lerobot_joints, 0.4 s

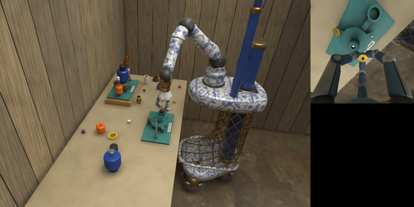R joints -12 41 37 112 -37 40 -113, 380 282 148, -1 -1 -100, -100 -8 1, 19, tips 0 -15 147, 16 9 146, -16 10 146. Torso joints 594. Base. Camera 293 1491 1042, 10 -81 -57, -99 -14 3
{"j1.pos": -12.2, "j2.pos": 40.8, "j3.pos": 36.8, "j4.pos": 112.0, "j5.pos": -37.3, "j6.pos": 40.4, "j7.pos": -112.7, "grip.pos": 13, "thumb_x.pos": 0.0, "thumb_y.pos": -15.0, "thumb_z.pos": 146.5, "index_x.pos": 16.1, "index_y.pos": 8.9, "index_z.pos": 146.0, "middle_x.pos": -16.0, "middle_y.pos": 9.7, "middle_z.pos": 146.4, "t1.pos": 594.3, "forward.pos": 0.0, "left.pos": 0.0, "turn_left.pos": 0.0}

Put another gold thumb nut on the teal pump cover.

{"j1.pos": -16.6, "j2.pos": 50.7, "j3.pos": 42.6, "j4.pos": 102.1, "j5.pos": -46.2, "j6.pos": 46.6, "j7.pos": -136.6, "grip.pos": 3, "thumb_x.pos": 0.0, "thumb_y.pos": -2.7, "thumb_z.pos": 140.6, "index_x.pos": 0.5, "index_y.pos": 0.1, "index_z.pos": 137.3, "middle_x.pos": 0.0, "middle_y.pos": -0.2, "middle_z.pos": 137.4, "t1.pos": 594.3, "forward.pos": 0.0, "left.pos": 0.0, "turn_left.pos": 0.0}
